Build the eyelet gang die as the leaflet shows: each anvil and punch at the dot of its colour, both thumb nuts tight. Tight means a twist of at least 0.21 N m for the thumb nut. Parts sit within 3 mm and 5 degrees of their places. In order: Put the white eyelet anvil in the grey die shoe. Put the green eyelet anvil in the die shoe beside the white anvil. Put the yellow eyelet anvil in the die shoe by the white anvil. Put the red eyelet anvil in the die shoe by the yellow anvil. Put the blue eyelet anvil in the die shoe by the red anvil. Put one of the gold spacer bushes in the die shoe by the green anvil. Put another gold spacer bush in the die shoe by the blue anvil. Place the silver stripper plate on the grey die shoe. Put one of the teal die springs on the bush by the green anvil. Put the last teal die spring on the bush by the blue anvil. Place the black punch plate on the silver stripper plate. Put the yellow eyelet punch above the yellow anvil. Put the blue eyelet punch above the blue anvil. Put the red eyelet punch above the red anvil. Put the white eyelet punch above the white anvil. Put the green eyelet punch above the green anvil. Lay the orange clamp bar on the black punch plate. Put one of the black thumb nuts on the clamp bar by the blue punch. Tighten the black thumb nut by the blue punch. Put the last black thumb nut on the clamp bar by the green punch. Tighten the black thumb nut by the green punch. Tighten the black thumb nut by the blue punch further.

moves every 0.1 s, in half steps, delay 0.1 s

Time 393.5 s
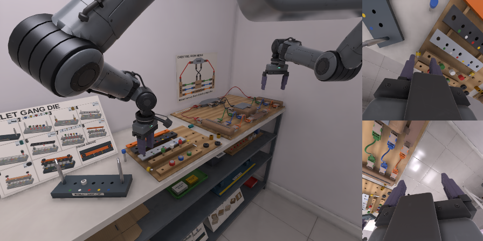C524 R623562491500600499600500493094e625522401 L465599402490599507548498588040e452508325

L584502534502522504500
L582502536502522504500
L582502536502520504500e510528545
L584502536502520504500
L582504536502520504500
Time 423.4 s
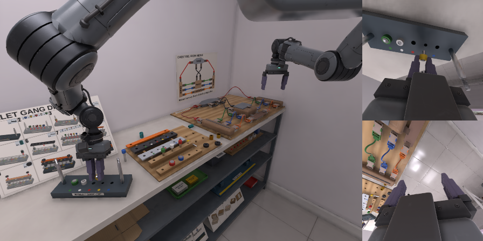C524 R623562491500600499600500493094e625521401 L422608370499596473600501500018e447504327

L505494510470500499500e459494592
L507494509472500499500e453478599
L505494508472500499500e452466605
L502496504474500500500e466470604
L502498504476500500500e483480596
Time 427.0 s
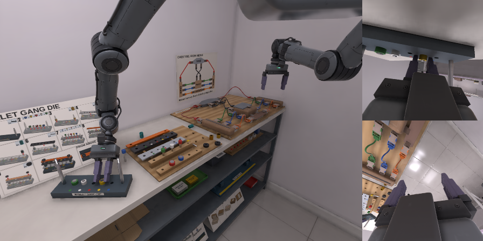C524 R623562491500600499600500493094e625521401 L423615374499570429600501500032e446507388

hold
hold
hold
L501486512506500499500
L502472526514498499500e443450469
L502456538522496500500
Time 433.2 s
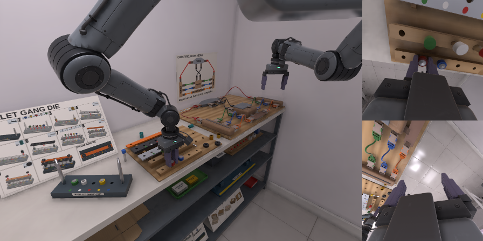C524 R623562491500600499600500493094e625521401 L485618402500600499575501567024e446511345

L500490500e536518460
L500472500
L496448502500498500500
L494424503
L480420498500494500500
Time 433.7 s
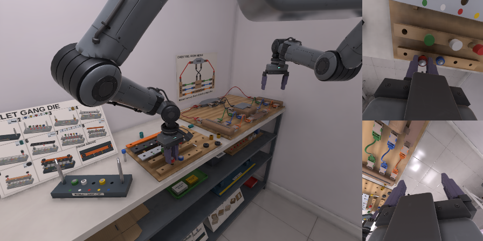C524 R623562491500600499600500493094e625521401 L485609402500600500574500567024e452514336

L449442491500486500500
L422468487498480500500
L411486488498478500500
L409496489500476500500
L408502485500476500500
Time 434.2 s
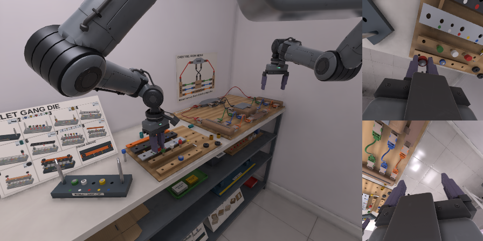C524 R623562491500600499600500493094e625521401 L470598400500600499565501576024e447507332

L408502483500476500500
L410502484500476500500
L410502480500474502500
L411500474500472502500
L416500466500472500500e510494477
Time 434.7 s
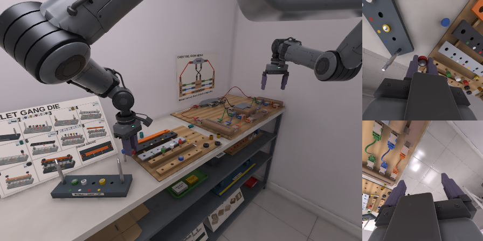C524 R623562491500600499600500493094e625521401 L445599395500600499545501589024e444501326

L426502457500470500500
L433506452500468502500
L435506450500468502500
L437510450500468500500
L441522453500470500500
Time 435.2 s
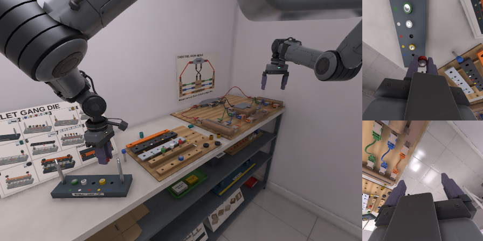C524 R623562491500600499600500493094e625521401 L424600383500600500517500599024e447499320

L454536464500478502500
L478548482500488502500
L496550496
L500540502
L498526500
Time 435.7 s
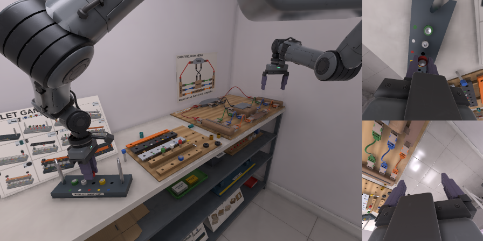C524 R624562491500600499600500493094e625521401 L415610375500600500499500600024e449502321

hold
hold
hold
hold
L502502502
L502504502
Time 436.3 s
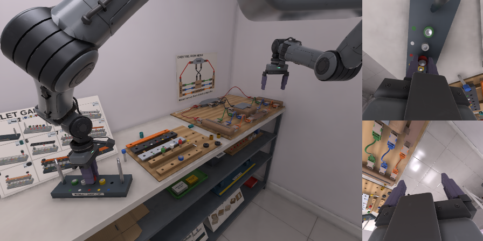C524 R623562491500600499600500493094e625521401 L415613375500600500500500600024e449504323

L500506502
L500508500
L500508500
L500510500
L500510500
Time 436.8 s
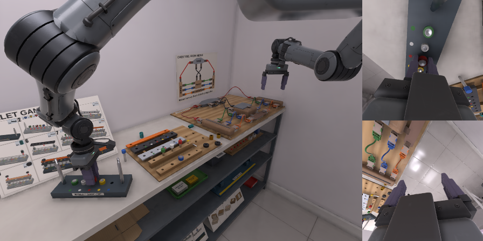C524 R623562491500600499600500493094e625521401 L415615376500600500500500600024e450504324

L500508500
L500508500
L500508502
hold
L500504500
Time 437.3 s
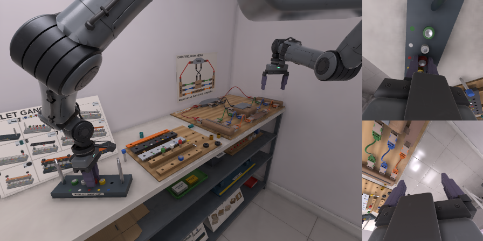C524 R623562491500600499600500493094e625521401 L415617376500600499500501600024e450506325

hold
hold
L500504500500500500516
hold
hold
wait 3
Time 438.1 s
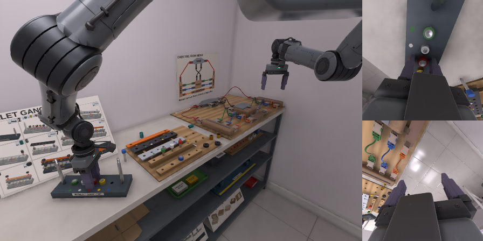C524 R623562491500600499600500493094e625521401 L415618376500600499500501600040e450506325

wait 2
L500482500
L500458500
L502432502500502500500e487466473
L509422507500506500500
L529438525500516500500
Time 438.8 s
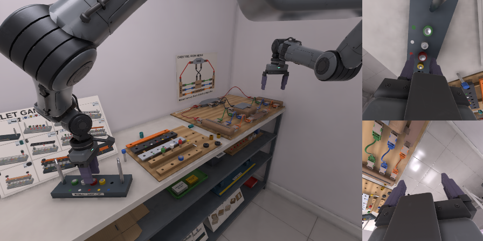C524 R623562491500600499600500493094e625521401 L415609376500600500500500600040e449502321

L552462543500526500500
L563482554500530498500
L565492554500532498500
L567496552500532500500
L571496550500532500500
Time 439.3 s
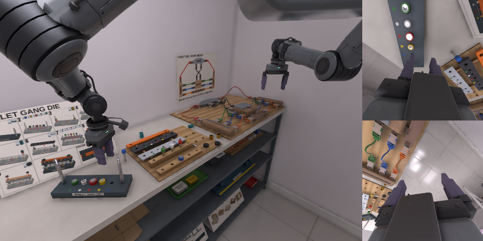C524 R623562491500600499600500493094e625521401 L428599387500600500523500597040e446499322

L579496545500530500500
L588498538500526500500
L591500532500522498500
L591500528500520498500
L589500526500518500500
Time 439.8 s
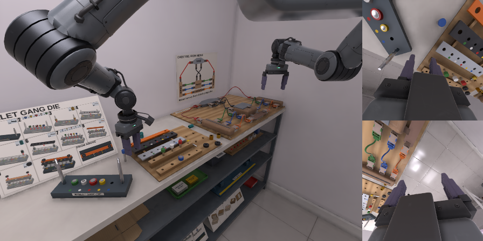C524 R624562491500600499600500493094e625521401 L451599398500600500548501588040e447504328

L591500524500520500500
L591500524500520498500
L588500522500520498500
L588500522500520500500e505524548
L586502520500518500500e499520556
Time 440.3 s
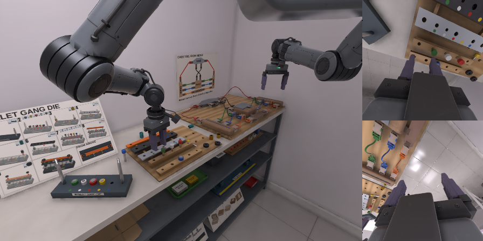C524 R623562491500600499600500493094e625521401 L475598405500600500564500577040e451513336

L576514521500518500500
L570530517500516498500
L545544510
L514552503500502500500
L500546500
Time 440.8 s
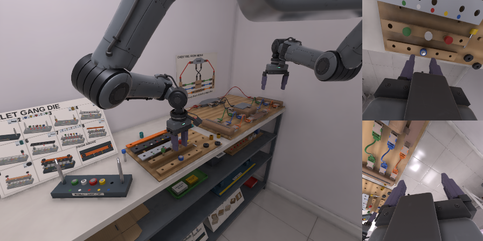C524 R624562491500600499600500493094e625522401 L495605410500600499574500567040e455520346

L500532500
L500516500
hold
hold
hold
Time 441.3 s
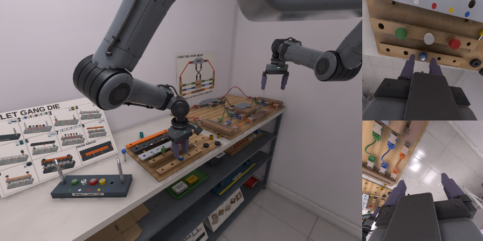C524 R623562491500600499600500493094e625522401 L495612410500600500574501567040e456520346

L500508502
L500516502
L500520500
L500520500
L500516500
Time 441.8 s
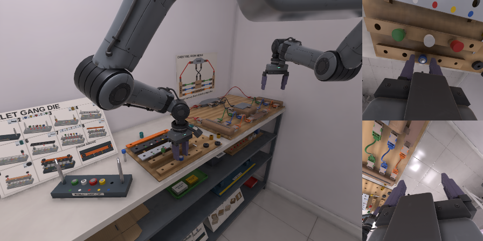C524 R623562491500600499600500493094e625522401 L495616410500600499574501567040e456520347

L502512500
hold
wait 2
L498500500500500500460
hold
hold
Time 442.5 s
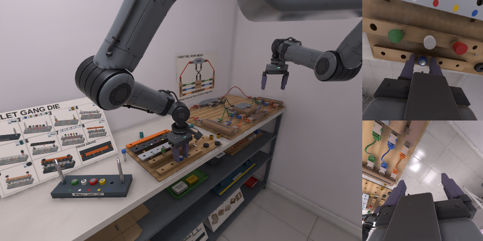C524 R623562491500600499600500493094e625522401 L495618410500600500574500567040e456520347

hold
hold
hold
hold
hold
L500480500
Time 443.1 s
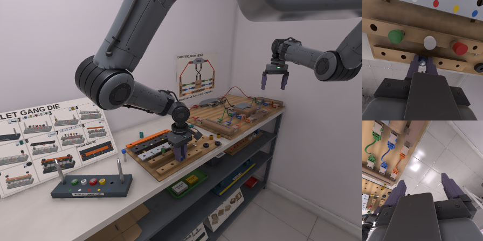C524 R623562491500600499600500493094e625522401 L495618410500600500574500567022e456520347

L500456498e495494494
L496434498
L486422497500496500500
L461436490498488500500
L434458480498480500500
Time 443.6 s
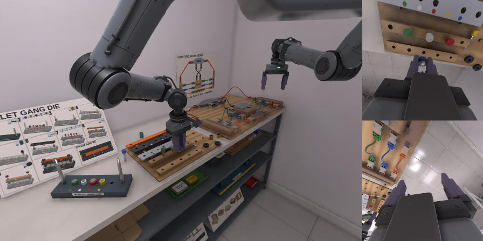C524 R624562491500600499600500493094e625521401 L491601409500600500571500570022e454518344

L416480478498474500500
L409494476500472500500
L407498477500472500500
L407498475500472500500
L409500474500472502500
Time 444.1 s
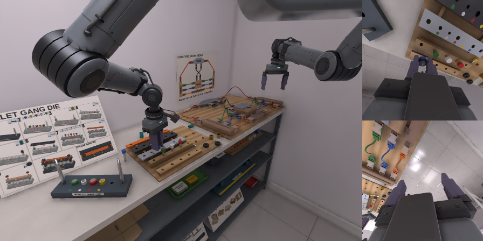C524 R623562491500600499600500493094e625521401 L469598403500600499553501584022e448510336

L409502474500472502500
L409502474500472500500
L407500475500470500500
L419500470500470502500e494478478
L434502466500468502500
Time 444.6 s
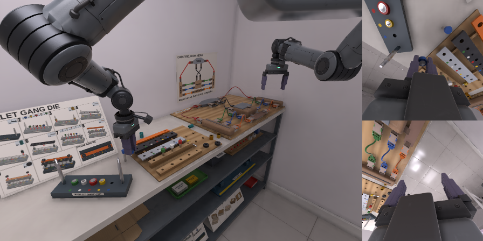C524 R623562491500600499600500493094e625521401 L444599396500600499528501596022e445502328

L454504460500468500500
L470506455500468500500
L476508454500468502500
L478510456500468500500e535510467
L480514456500468500500e547524469
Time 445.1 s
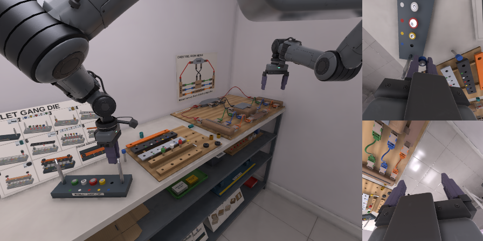C524 R623562491500600499600500493094e625521401 L433600384500600499498501600022e448499319

L484522457500470500500e554532475
L493538469500480500500e549534487
L502550484
L505546493500498502500
L504532496
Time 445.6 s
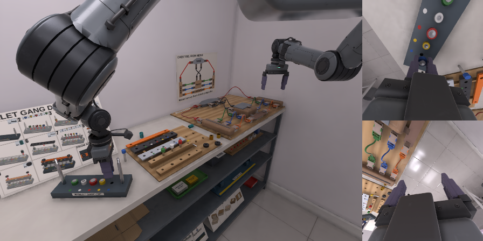C524 R624562491500600499600500493094e625521401 L431610376501600500479500598022e460507315

L504516498
L502504500
hold
hold
L500502500
L500504500
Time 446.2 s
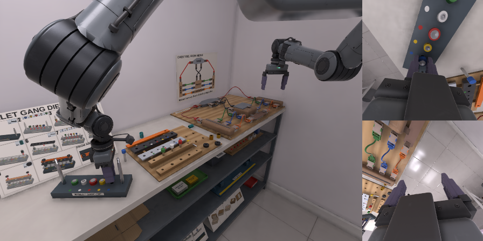C524 R623562491500600499600500493094e625521401 L431613376500600500479500598022e461508315

L500506500
L498508500
L498510500
L500510500
L500508500
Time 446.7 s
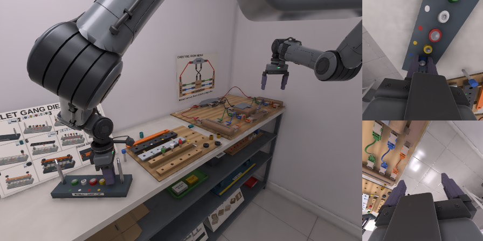C524 R623562491500600499600500493094e625521401 L431615376500600500479500598022e461509316

L500508500
L500510500
L500508500
L500504500
hold
hold
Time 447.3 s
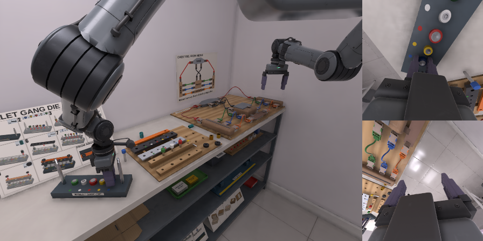C524 R623562491500600499600500493094e625521401 L431617376500600500479500598022e461510317

L500504500500500500516
hold
hold
hold
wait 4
L500482500
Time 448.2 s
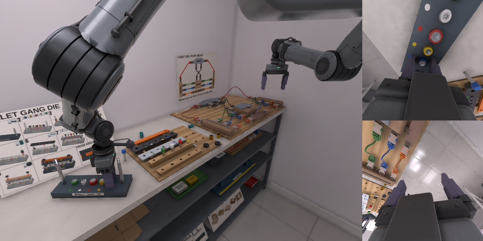C524 R623562491500600499600500493094e625521401 L431618376500600500479500598038e461510317

L498460500
L499438508500502500500
L500426522500506500500
L501440548500514500500
L503462572500522498500
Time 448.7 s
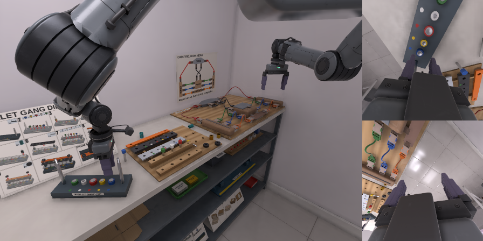C524 R623562491500600499600500493094e625521401 L431604379500600500482500598038e460507315

L510478581500528500500
L515486577500530502500
L528492560502530502500
L536492543504530504500
L543496528505530506500
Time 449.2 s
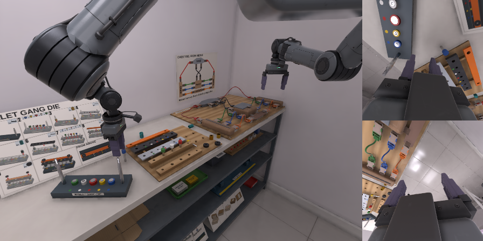C524 R623562491500600499600500493094e625521401 L436599398498600501509499600038e452509327

L542498524505530506500
L540498524507530505500e496496496
L540496522507530505500
L542496522507530505500
L544496524507530505500
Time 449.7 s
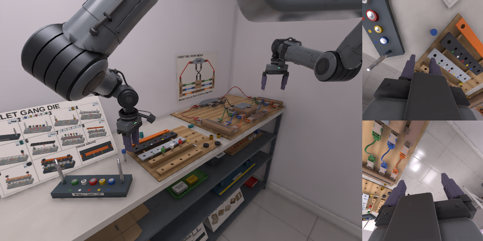C524 R623562491500600499600500493094e625522401 L447598405494600507537495593038e451508326

L546496524505530506500
L544496524505532506500
L542498522507530505500
L544498522507530505500
L544498522505530506500
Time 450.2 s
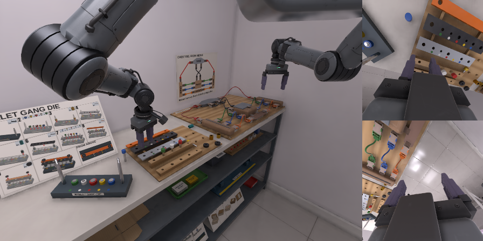C524 R623562491500600499600500493094e625522401 L459597411492599515563494578038e451508327

L544498524507530505500
L544498524507530505500
L544498524505530506500e484494520
L543496526507530505500
L542494524507530505500
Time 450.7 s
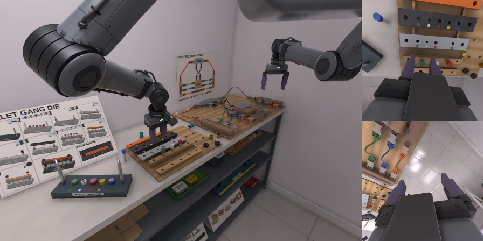C524 R623562491500600499600500493094e625521401 L473596419491597523584495553038e447507332

L544496522505530506500
L544498522507532505500
L544500522507532505500
L544500520507530505500
L544498524507530505500
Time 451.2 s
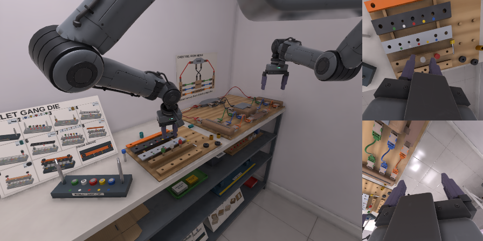C524 R623562491500600499600500493094e625521401 L484596424493595530596498529038e445508337

L546500524506530503500
L547502528508530501500
L549506528510530499500
L549508529512528499500
L549510531512528497500
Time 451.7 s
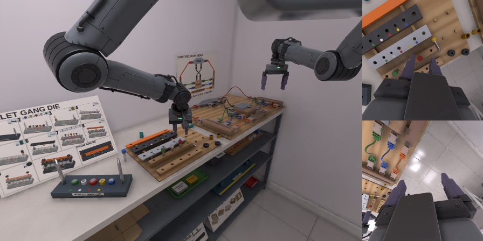C524 R623562491500600499600500493094e625521401 L497596431501592538600499500038e444510345

L551510531512530497500
L549510531512530497500
L551510529512528495500
L549510529512528495500
L551510529512530497500e511514531
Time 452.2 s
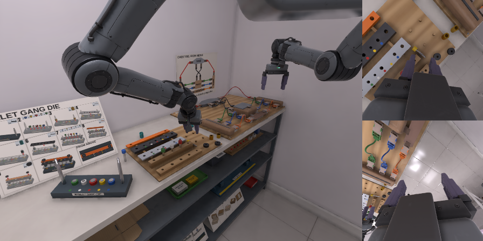C524 R623562491500600499600500493094e625521401 L512600441517587546595497470038e448515353

L551510529512530497500
L551510529512528495500
L551512527512528495500
L551516531512528497500
L549524533510526497500
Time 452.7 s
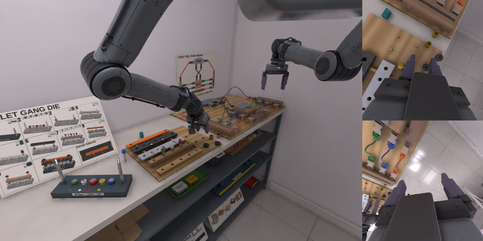C524 R623562491500600499600500493094e625521401 L524603448532581549585499447038e452518360

L539534532506516497500
L527542526502506500500
L518536516500502500500
L511524513
L503514506
